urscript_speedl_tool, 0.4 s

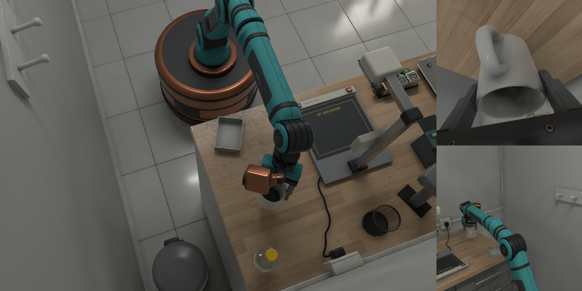R 174 1078 297, -13 91 -39, 95 0 -32, 79. Camera 1208, 1 92 38, 100 -1 0

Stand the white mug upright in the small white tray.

speedl(in_tool([0.143, -0.174, -0.081, -0.09, -0.01, -0.19]), a=5)
rq_move(104)
